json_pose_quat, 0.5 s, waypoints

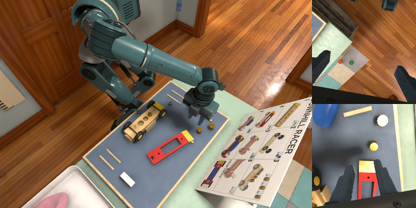R 485 -450 119, -1 0 -100, 86 -50 -1, 34. L 352 -15 332, 0 0 -100, 0 100 0, 110. Base. Camera 420 -870 758, -12 58 -81, 98 20 0
{"right": {"position": [0.485, -0.450, 0.119], "rotation": [0.004, -0.867, -0.498, 0.004], "gripper": 0.034}, "left": {"position": [0.352, -0.015, 0.332], "rotation": [0.001, 0.000, 1.000, 0.000], "gripper": 0.110}, "base": [0.000, 0.000, 0.000]}

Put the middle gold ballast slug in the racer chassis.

{"right": {"position": [0.512, -0.453, 0.073], "rotation": [0.000, -0.867, -0.499, -0.002]}, "left": {"position": [0.351, -0.016, 0.333], "rotation": [0.000, 0.000, 1.000, 0.001]}, "base": [0.000, 0.000, -0.001]}
